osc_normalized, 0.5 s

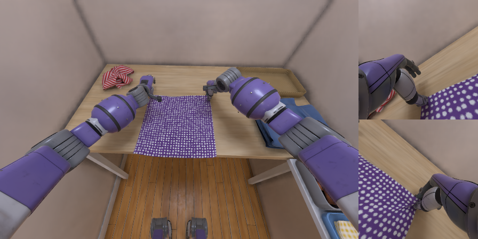R 649 -158 825, 0 0 -100, 100 7 0, 0, tips 14 42 125, 24 50 126, 5 52 127, -10 43 55. L 712 151 836, 50 0 -87, -87 0 -50, 60, tips 15 -9 124, 24 -84 126, 6 -84 125, -10 -40 66. Base. Head 0 54. Camera 154 0 1317, 58 0 -81, 0 -100 0

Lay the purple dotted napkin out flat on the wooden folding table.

[0.054, 0.001, 0.023, 0.013, -0.172, -0.001, 0.52, -0.016, -0.250, 0.052, 0.038, 0.205, 0.038, 0.007, 0.200, 0.038, 0.000, -0.006, 0.032, 0.000, 0.000, 0.000, 0.000, 0.000, 0.000, -0.24, 0.000, 0.000, 0.000, 0.000, 0.000, 0.000, 0.000, 0.000, 0.000, 0.000, 0.000, 0.000, 0.000, 0.000, 0.000, 0.000, 0.000]
